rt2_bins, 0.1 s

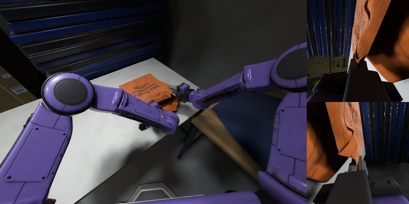R 638 -160 136, 80 49 -34, 29 18 94, 8. L 530 16 130, 80 49 -34, -29 -18 -94, 8. Base. Head -5 49. Camera 128 -7 602, 66 -5 -75, -8 -100 0

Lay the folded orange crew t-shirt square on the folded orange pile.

0 125 126 124 128 128 128 242 125 126 124 128 128 128 235 128 128 128 128 128
